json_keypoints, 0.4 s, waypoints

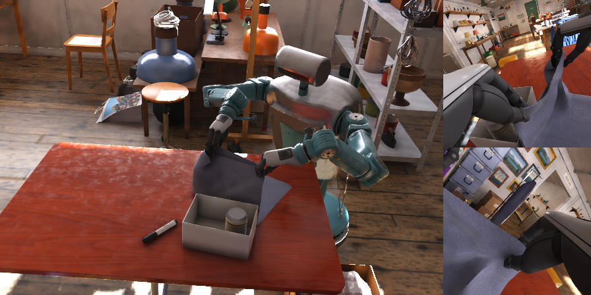R 750 48 936, 43 14 -89, 85 28 45, 0, tips 15 36 126, 21 51 126, 5 50 125. L 713 239 946, 2 -49 -87, -89 40 -24, 0, tips 14 -36 126, 20 -50 126, 5 -52 126. Camera 1559 921 1684, -59 -61 -52, -74 67 5
{"right": {"points": [699.1, 31.4, 1042.9, 741.7, 45.2, 931.2, 758.7, 50.8, 940.1], "thumb": [15.3, 36.2, 125.7], "index": [20.9, 50.8, 125.8], "middle": [4.6, 50.3, 125.1]}, "left": {"points": [710.8, 297.8, 1051.1, 703.7, 243.1, 944.1, 721.5, 235.1, 948.8], "thumb": [13.9, -35.9, 126.2], "index": [19.7, -50.4, 125.6], "middle": [4.5, -51.5, 125.6]}}

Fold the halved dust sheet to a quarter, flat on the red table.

{"right": {"points": [647.5, 22.2, 1021.8, 688.9, 34.7, 909.4, 706.3, 40.0, 918.3], "thumb": [16.2, 55.0, 119.6], "index": [19.7, 38.3, 121.3], "middle": [4.8, 46.2, 123.3]}, "left": {"points": [642.9, 276.8, 1035.9, 635.9, 231.5, 924.5, 652.3, 221.1, 929.5], "thumb": [17.0, -58.0, 119.0], "index": [20.0, -39.8, 121.5], "middle": [4.7, -46.5, 123.2]}}
